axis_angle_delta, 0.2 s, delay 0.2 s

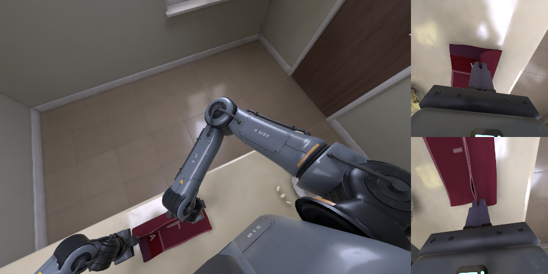R 179 37 85, -10 3 -99, 97 -21 -11, 3. L 232 320 85, -11 3 -99, 97 -22 -11, 3. Base. Camera 205 -33 838, 29 -21 -93, -59 -81 0

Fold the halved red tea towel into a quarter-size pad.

right position: 0.1 -0.1 0.0; rotation: -0.65 -0.76 -0.04 0.2; gripper: 0.0
left position: 0.1 -0.1 0.0; rotation: 0.05 -1.00 -0.07 0.2; gripper: 0.0
base: -5.2 0.8 -0.1
